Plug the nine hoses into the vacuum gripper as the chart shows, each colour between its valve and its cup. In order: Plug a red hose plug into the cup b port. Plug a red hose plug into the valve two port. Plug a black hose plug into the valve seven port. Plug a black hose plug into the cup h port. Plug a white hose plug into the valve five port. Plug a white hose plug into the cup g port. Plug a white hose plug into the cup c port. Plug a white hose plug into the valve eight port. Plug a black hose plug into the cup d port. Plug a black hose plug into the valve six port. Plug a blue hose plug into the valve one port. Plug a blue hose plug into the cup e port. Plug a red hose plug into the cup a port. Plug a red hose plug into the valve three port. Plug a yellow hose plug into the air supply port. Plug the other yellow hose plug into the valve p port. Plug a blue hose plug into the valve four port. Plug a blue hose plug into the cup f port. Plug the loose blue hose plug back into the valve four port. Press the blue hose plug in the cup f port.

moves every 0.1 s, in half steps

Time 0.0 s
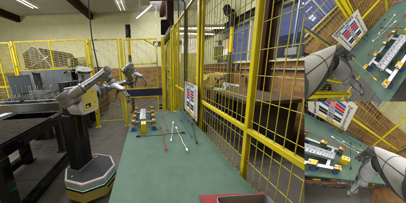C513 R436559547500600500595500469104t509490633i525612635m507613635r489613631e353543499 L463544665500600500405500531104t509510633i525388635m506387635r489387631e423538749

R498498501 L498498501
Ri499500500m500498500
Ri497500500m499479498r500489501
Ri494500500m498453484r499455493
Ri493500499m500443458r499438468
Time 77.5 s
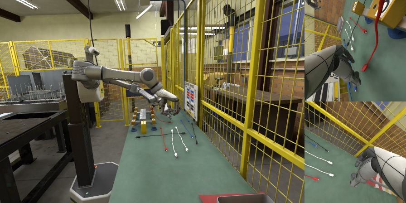C513 R520559440500600500599500490012t516530622i518571624m507547580r489543571e407499454 L536615589553585504491500600018t516470622i516418623m507453581r489456572e447553672

Lt501497501
Lt500501500
L491492502t500497499i501505499m500500499r500500499
L487482503t500502500i500502500r500501500
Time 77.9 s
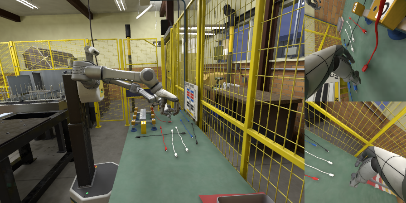C513 R520559440500600500599500490012t516530622i518571624m507547580r489543571e407499454 L535614589553585504491500600014t517467621i517420623m507453580r489456571e447553673

L483476502i500504501
L481476501i500504501
L481476503i501505500m500500501
L483476504500498500500i501505500
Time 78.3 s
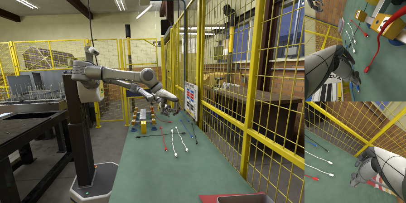C513 R520559440500600500599500490012t516530622i518571624m507547580r489543571e407499454 L532609589553585504491500600014t516469622i517425624m507453580r489457572e447552676

L487482503t500497500i500503499m501500500
Lt500501500i500501500m500500499
Lt500501500m499500500
Li500502500m499500500
Li500502500
hold
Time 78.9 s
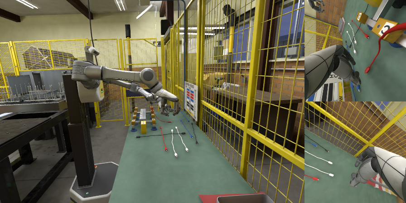C513 R520559440500600500599500490012t516530622i518571624m507547580r489543571e407499454 L531608590553585505491500600013t516470622i518428624m506453580r489457572e447552678

hold
L506518500500498500500
L515542500500494500500
L519556499500492500500
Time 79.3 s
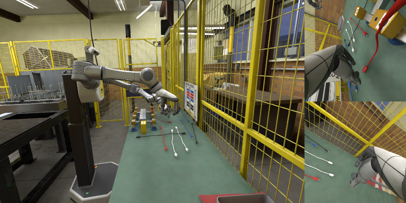C513 R520559440500600500599500490012t516530622i518571624m507547580r489543571e407499454 L533614589552585506488500599013t516470622i518428624m506453580r489457572e446554675

L517556498500492500500
L510550501500494500500
L503542503
L500530502
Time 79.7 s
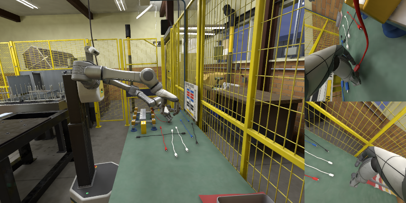C513 R520559440500600500599500490012t516530622i518571624m507547580r489543571e407499454 L536625589551585508485500599013t516470622i518428624m506453580r489457572e445559668

L498520501
L496512501
L493512502t500499500i500500501
Lt500496500i500503501
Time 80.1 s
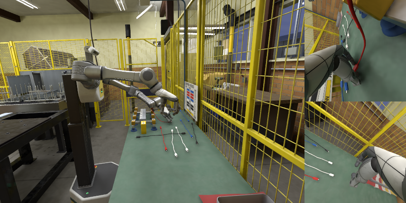C513 R520559440500600500599500490012t516530622i518571624m507547580r489543571e407499454 L536625589552585508485501599012t516470622i518429623m506453580r489457572e445560667

hold
Li500504501
Lt501496501
Li501504501
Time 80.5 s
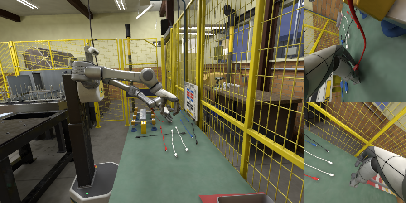C513 R520559440500600500599500490012t516530622i518571624m507547580r489543571e407499454 L536625588552585507485501599007t517466622i518431623m506453580r489457572e445560667

Lt501496500
Lt501495500i501505500
Lt501495500
L495504505t501495500i501505500
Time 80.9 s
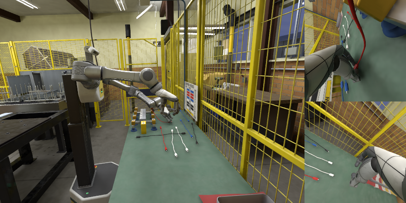C513 R520559440500600500599500490012t516530622i518571624m507547580r489543571e407499454 L536625588552585507485501599002t518461622i518432624m506453580r489457572e445560667

L494492507t501495500
L497480505t500498499i500502499
L497466503t500494497i501507496m500500498r500499498e511478507
L498452501t501491496i502510495m501500496r500500497e513472507
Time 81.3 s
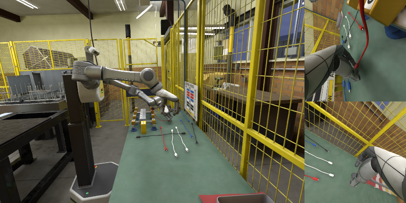C513 R520559440500600500600500490012t516530622i518571624m507547580r489543571e407499454 L536620589552585508485500599000t518459622i519434623m506453578r489456570e445558669

L498448501t500495498i501506498r500500497e513472507
L496466501t500494498m500500497r500500497e508482502
Lt500494498m500500497r500500497e503492495
Lm500500497r500500497
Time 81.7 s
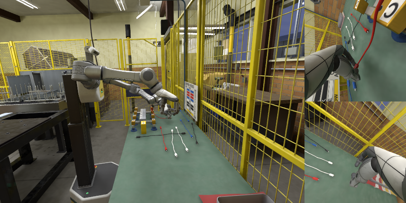C513 R520559440500600500600500490012t516530622i518571624m507547580r489543571e407499454 L536615589552585508485500599000t518459622i519434623m507453574r489457566e447555671

L498498501m500500497r500499497
L495494503500498500500m500500497r500499497
L490478508497496505500
L482460512490492514500m500499497r500499497
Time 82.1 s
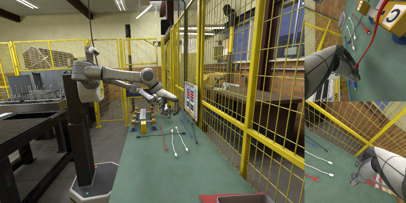C513 R520559440500600500599500490012t516530622i518571624m507547580r489543571e407499454 L535614589550586508483500599000t518459622i519434623m507453571r489456563e447554672

L477440517486486521500t501494498i501506498
L472428520483484527500m500499498r500499498
L470422521482484529500t501492497i501508497m500499499r500498499
L470422521482484530500t501491496i501509496
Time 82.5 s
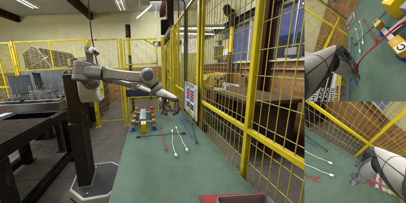C513 R520559440500600500600500490012t516530622i518571624m507547580r489543571e407499454 L529600593535594502472508596000t518459622i519434624m507452568r489454560e447549681

L470422521482484530500t501489496i502510496
L469424525482484530500t501488495i502511495e504462534
L466428528482486530500t501487495i502512495
L463432530481486532500t501487494i502512494
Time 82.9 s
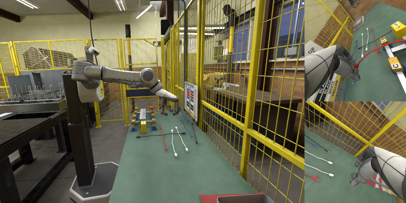C513 R520559440500600500599500490012t516530622i518571624m507547580r489543571e407499454 L522583598512599491458513590000t518459622i518435623m507451568r489453560e447542690

L457440532481486532500t501486494
L454446536481486532500t501486494
L451452537479486532500
L451456539479488532500
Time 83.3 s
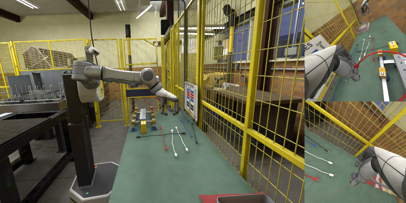C513 R520559440500600500599500490012t516530622i518571624m507547580r489543571e407499454 L513574603495598479447515584000t518459622i519435623m507451568r489453560e444540700

L446464542479490532500
L444468543481490532500
L439474544481490534500
L437480546479490534500
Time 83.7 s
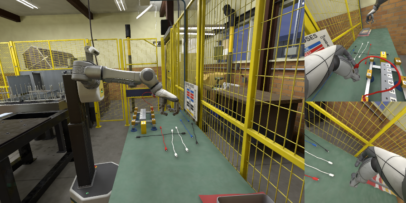C513 R520559440500600500599500490012t516530622i518571624m507547580r489543571e407499454 L501567611476591465438513577000t518459622i519435623m507451568r489453560e437541711

L434486549479492534500
L431490551479494534500e454516552
L431496551479494534500e450518551
L432504549479496534500
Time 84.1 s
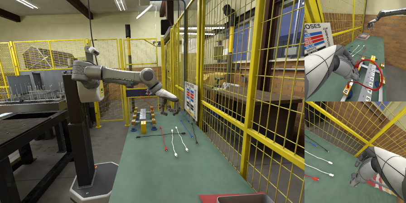C513 R520559440500600500599500490012t516530622i518571624m507547580r489543571e407499454 L485564621458575449430509571000t518459622i519435623m507451568r489453560e427545723

L432518547477498533500
L437536544479498532500
L450566535483498527500
L467592523489500520500
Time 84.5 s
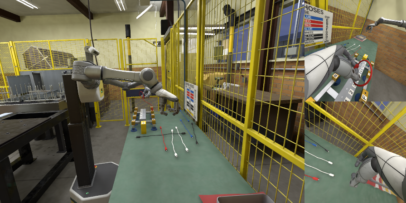C513 R520559440500600500599500490012t516530622i518571624m507547580r489543571e407499454 L473574629446558439427504569000t518459622i519435623m507451568r489453560e414554730

L481604512493502513500t502488495i502510496
L488600505496502507500t502487495i502511496
L493582502497500503500t501486494i502513494
L495562503t502486495e495524486
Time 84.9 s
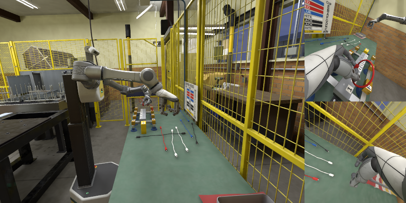C513 R520559440500600500599500490012t516530622i518571624m507547580r489543571e407499454 L471593629442552437428503569000t518459622i519435623m507451568r489453560e409565727

L497534503t501486495e500510492
Lt501486494
Lt501488495i502512495
L498498501t501492497i501508497
L498500501502500500500t501493498i501506498
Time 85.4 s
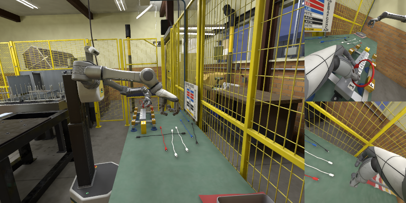C513 R520559440500600500599500490012t516530622i518571624m507547580r489543571e407499454 L471596630442553438428503569000t518459623i518435623m507451568r489453560e409567726

L501506502504496507500
L505512503507492512500t501493497
L503516503t501493497i501507497
L500514502501496502500
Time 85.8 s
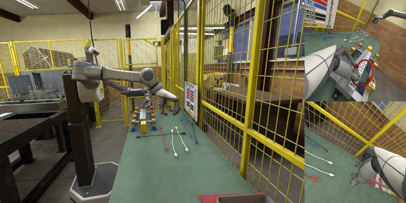C513 R520559440500600500599500490012t516530622i518571624m507547580r489543571e407499454 L472598630442552437425496566000t518459623i518434624m507451568r489453560e409566726

L498512501
L498508501500500500500
L498508501
L496508501
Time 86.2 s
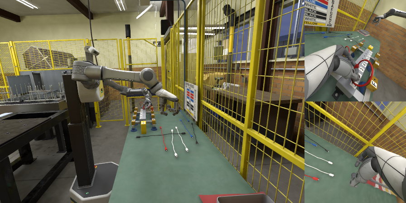C513 R520559440500600500599500490012t516530622i518571624m507547580r489543571e407499454 L472600630442551437425496566000t518459623i518434623m507451568r489453560e409567725

Lt501492497i501508497
L498504501t501491497i502509497
Lt501489496i502510496
Lt501488495i502511495
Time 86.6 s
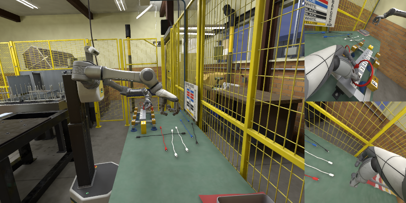C513 R520559440500600500599500490012t516530622i518571624m507547580r489543571e407499454 L472601630442552437425496566000t518459623i519435623m507451568r489453560e409567725

Lt502484493i502515493
L498504501t503478490i504521489r500501500
L498508501t502477489
L498512501t503477489
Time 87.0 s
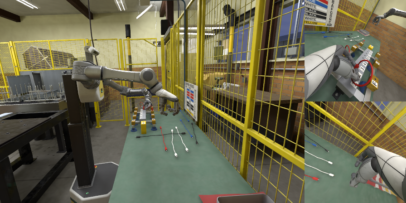C513 R520559440500600500599500490012t516530622i518571624m507547580r489543571e407499454 L472601630442551437425496566000t518459623i519435623m507451568r489454560e409568725

L498514501t503477489
L498516501t503476489
L498514501t503476489
Lt503476489
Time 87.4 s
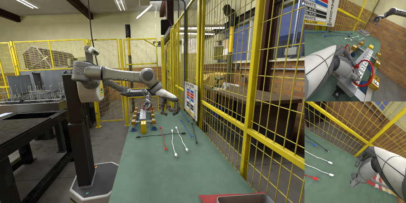C513 R520559440500600500599500490012t516530622i518571624m507547580r489543571e407500454 L472602630442551437425496566000t518460623i519436623m507451568r489454560e409568725

Lt503476489
Lt503476489
Lt503476489
R499498506498498500500 Lt502477489
R503502519493494496500 L496506501t502484493i503515493m500501503r500501502
R508506535486488490500 L498502501t500498498i501503498m500501506r500502506
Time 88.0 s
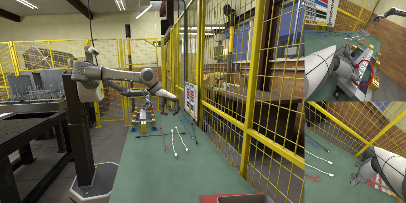C513 R520559441500600499600499491012t516530622i518571624m507547580r489543571e407499454 L472602630442552437425496566000t518460623i519436623m507451568r489454560e409568725

R511510546481482487500 Lt498509499i499495500m500503509r500503508
R511512554477478486500 L497498503t498510500i498493501m500501508r500502507
R512512559477476486500 L505486514t498510500i498492501m500500506r500500505
R511512561479474484500 L513472522m500500502
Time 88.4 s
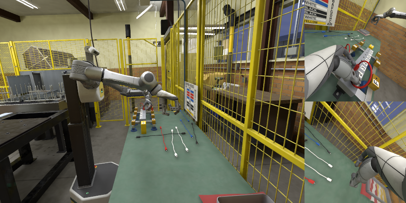C513 R523562450510598485599491505012t516530622i518571624m507547580r489543571e405499454 L473602630442551437425496566009t517468622i518431624m507454578r489457569e409568725

R512512559479472484500 L518468525i499497500m500499501
R512514557479472486500 L519470523i500499500
R515514555481472487500 L519474521t500496500i501505499m500499500r500500499
R514516557483472487500 L518476519t500494499i501507498m500500498r500500498
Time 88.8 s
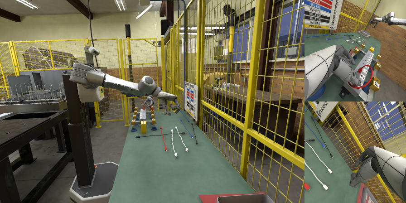C513 R528565463526592472594483529012t516530622i518571624m507547580r489543571e406503453 L477596635442552437425496566014t516471622i518428623m507453580r489456571e411564726

R514514557483470487500 L514476518t499499504i500500503m500500499r500500499
R513512555483470487500 L512478519t497513510i499489508m500500501r500500501
R511512552483470487500 L512478519t495522510i498479510
R511514554483468487500 L513476520t496520506i498480507
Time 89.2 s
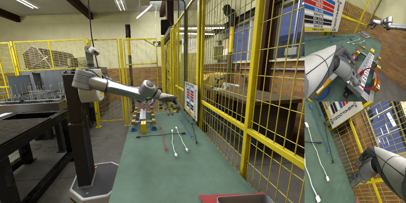C513 R531568473538587468585480548012t516530622i518571624m507547580r489543571e408511453 L480592639442552437425496566022t515476629i517423629m507453579r489456570e413562726

R513512555485468488500 L517474521i499487503r500500501
R513512555485468488500 L519472523i500495501
R513514555485468488500 L522466528
R513514553486468490500 L525458533e520470501
